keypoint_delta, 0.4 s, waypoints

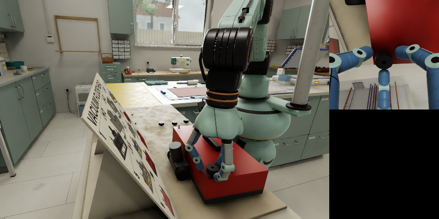R 114 249 327, 0 100 0, 94 -1 -33, 36, tips 0 -26 147, 23 13 146, -22 13 146. Base. Camera 353, 1 33 94, 100 -2 0

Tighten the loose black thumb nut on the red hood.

R501500500499500450497500550t500500500i501500500m499500500 B500500500
